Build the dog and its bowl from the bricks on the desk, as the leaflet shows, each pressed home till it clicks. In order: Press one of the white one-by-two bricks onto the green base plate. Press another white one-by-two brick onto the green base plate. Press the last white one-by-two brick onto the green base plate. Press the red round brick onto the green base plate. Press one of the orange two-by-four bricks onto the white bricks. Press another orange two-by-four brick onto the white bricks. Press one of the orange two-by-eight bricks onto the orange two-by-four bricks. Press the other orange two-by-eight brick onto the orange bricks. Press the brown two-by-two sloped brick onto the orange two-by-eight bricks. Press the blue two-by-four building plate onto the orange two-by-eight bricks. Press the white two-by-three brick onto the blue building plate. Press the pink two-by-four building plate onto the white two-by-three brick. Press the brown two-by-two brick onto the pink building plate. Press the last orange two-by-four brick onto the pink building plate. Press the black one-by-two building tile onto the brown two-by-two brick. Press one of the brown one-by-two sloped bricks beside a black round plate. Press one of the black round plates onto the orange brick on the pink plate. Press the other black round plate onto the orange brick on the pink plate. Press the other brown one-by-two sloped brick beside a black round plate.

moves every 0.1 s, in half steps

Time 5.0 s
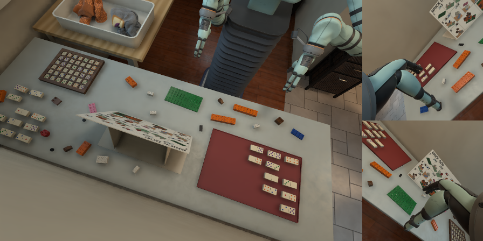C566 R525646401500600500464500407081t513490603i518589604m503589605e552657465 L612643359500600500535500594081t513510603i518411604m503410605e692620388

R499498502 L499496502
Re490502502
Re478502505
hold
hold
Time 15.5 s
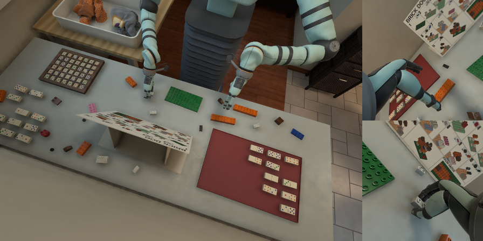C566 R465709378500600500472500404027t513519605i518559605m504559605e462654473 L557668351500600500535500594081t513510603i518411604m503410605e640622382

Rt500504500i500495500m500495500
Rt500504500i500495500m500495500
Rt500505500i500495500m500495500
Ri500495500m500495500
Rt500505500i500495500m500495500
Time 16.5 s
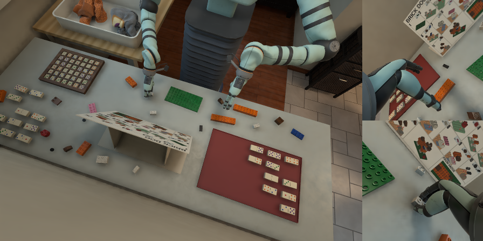C566 R465709378500600500472500404009t513528604i516550605m503550605e462654473 L557668351500600500535500594081t513510603i518411604m503410605e640622382

hold
R501494503t505538477i500473485
R501486503
R501476503
R504460500
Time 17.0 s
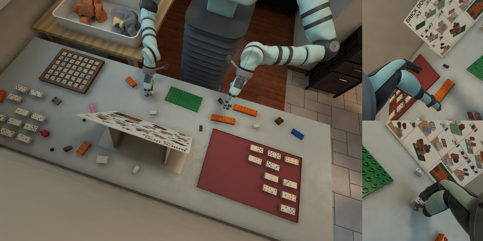C566 R465706378500600500472500404009t513528604i518549605m506550605e462654473 L557668351500600500535500594081t513510603i518411604m503410605e640622382

R515448496500502500500e497498497
R542462490500504500500
R564482485500504500500
R576490482498504499500
R583492483498506499500
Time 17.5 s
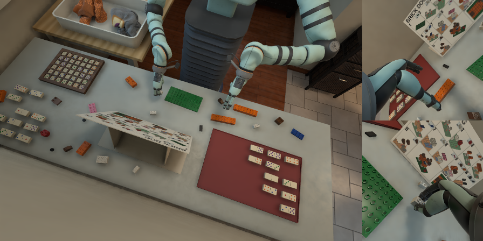C566 R480699374501600500468500405009t513528604i518549605m506550605e469656470 L557669351500600500535500594081t513510603i518411604m503410605e640622382

R581494482500506500500
R580494484501506498500e540504465
R579494486501506498500e519496463
R575496486e512492459
R559510487498504499500e506490463
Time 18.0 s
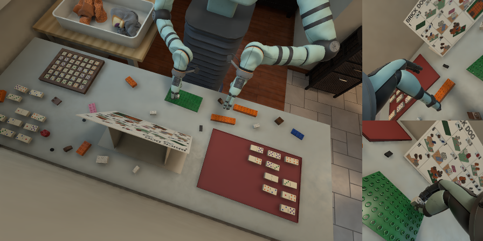C566 R499698370501600500464500407009t513528604i518549605m506550605e479657460 L557669351500600500535500594081t513510603i518411604m503410605e640622382

R538526493e500490471
R519526498
R504520500501500498500t506538477m498485492
R499512502
hold
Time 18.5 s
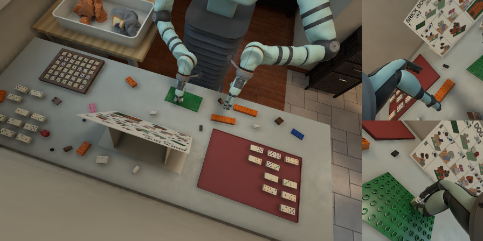C566 R505705368501600500462501407008t514528604i517549605m500548604e479656456 L557669351500600500535500594081t513510603i518411604m503410605e640622382

Rt506538477m503489495
hold
hold
R500500504498496499500
R500502504496494500500
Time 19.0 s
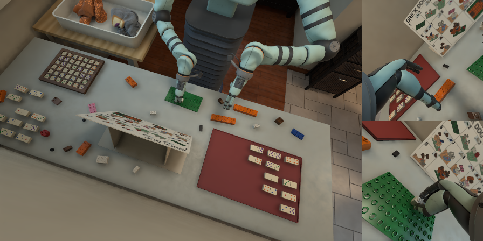C566 R505705368502600499464500407008t515528604i517550605m502548604e479656457 L557669351500600500535500594081t513510603i518411604m503410605e640622382

R500502504494494499500
R500502504494494499500
Rt503538477
R498498504500498500500
hold
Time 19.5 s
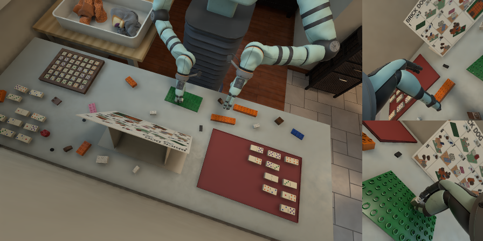C566 R505706369502600497468497405008t514528604i517550605m501548604e477656458 L557668351500600500535500594081t513510603i518411604m503410605e640622382

hold
hold
R499498502499498502500 L499496502
R497498501499496502500
R497498501501494503500
R499498502501494503500t503537478m503489494
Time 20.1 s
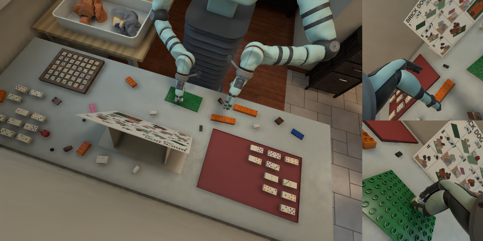C566 R505706369501600496470497405008t514528604i517550605m501548604e476655458 L557668351500600500535500594081t513510603i518411604m503410605e640622382

hold
R499500502
hold
R501500503
R501502503
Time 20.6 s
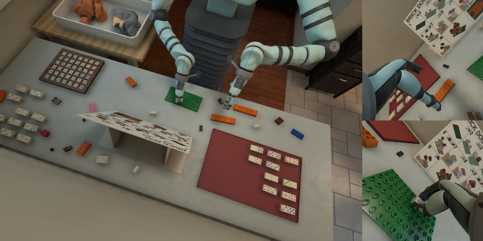C566 R505707369500600497472497404009t512528604i518549605m505550605e476655458 L557668351500600500535500594081t513510603i518411604m503410605e640622382

Rm499486493
R498502504
R498504504
R498506504
R499498502
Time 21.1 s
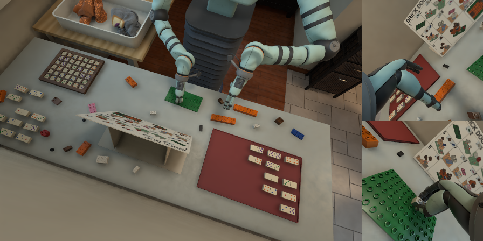C566 R505707369500600497472497404009t511528604i518549605m505550605e476655458 L557668351500600500535500594081t513510603i518411604m503410605e640622382

hold
R499498502
hold
Rt508537478m499485492
hold
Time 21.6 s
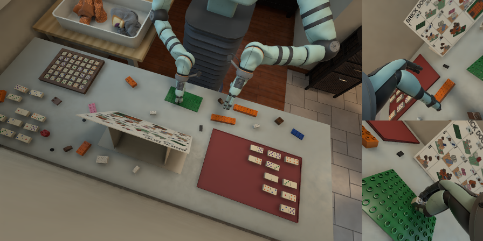C566 R505707369500600497472497404009t511528604i518549605m502550605e476655458 L557668350500600500535500594081t513510603i518411604m503410605e640622382

Rt507533482i498477487m500487493
R498496504t505529486i499480490m503490495
Rt504526489i499482492m503493497
R499496502t503523491i499483493
R500494500t503522491i500484493m501494497
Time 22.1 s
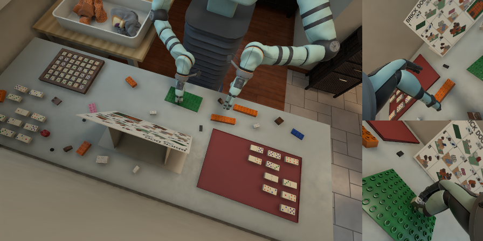C566 R504706369500600497472497404010t513527604i520549605m503550605e476655458 L557668350500600500535500594081t513510603i518411604m503410605e640622382

Rt502521492i499485493
Rt502520492i496487494
Rt503520493i497488495
Rt503519493m500494498
hold
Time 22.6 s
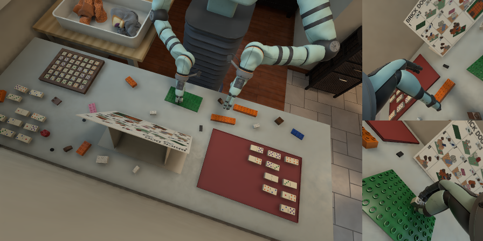C566 R504706369500600497472497404010t513527604i519549605m504550605e476655458 L557668350500600500535500594081t513510603i518411604m503410605e640622382

Ri498488495
hold
hold
R499498502500504500500
R499498502502508501500
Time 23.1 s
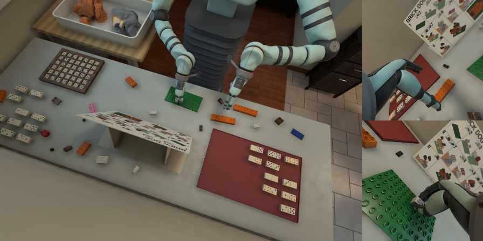C566 R504706369500600497470497405010t513527604i518549605m504550605e476655458 L557668351500600500535500594081t513510603i518411604m503410605e640622382

R501496503501518503500
R502496501503524503500
R502496501504520502500
R502496501501512503500
R501498503499506502500
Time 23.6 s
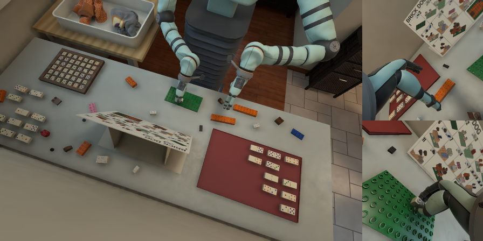C566 R505706369497600500455498411010t513527604i518549605m504550605e483656457 L557668350500600500535500594081t513510603i518411604m503410605e640622382

Rt503518493
hold
hold
R499498502500498500500
R499498502500496500500
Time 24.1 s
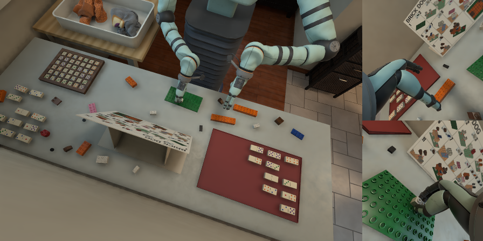C566 R505706369497600499455498411010t514527604i518549605m504549605e484657457 L557668350500600500535500594081t513510603i518411604m503410605e640622382

R497498501500496500500
R497498501498496499500
R499498502498496499500
R499500502
R499500502
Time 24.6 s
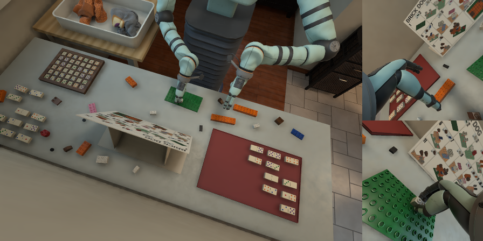C566 R505707369498600499458498409010t514527604i518549605m504549605e482656457 L557668351500600500535500594081t513510603i518411604m503410605e640622382

R499500502
R499502502
hold
R499504502
R499506502
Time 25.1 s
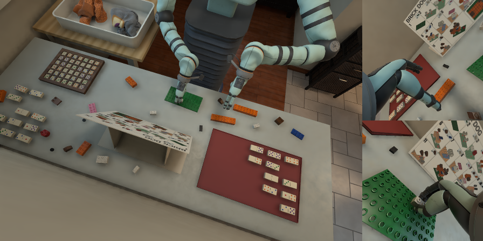C566 R505707368498600498458498409010t514527604i517549605m504549605e482656457 L557668351500600500535500594081t513510603i518411604m503410605e640622382

R498506504
R498506504
R498508504
R498508504
R498508504
R498510504
hold
